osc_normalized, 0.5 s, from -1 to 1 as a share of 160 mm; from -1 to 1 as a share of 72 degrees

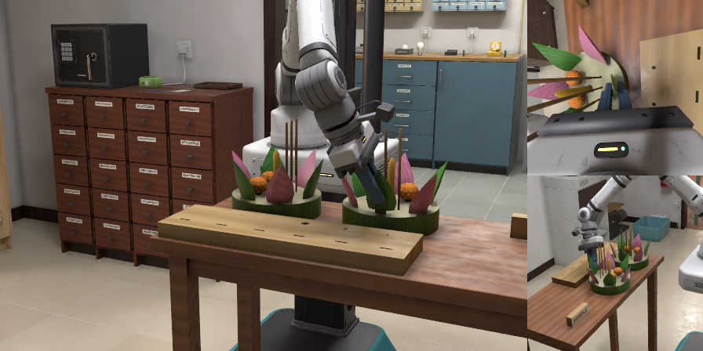R 503 345 80, -30 38 -87, 95 3 -32, 10. Base. Camera 1622 672 388, -87 -43 -23, -44 90 -1

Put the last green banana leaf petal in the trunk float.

[0.000, 0.001, -0.052, 0.000, 0.000, 0.000, 0.85, 0.000, 0.000, 0.000]
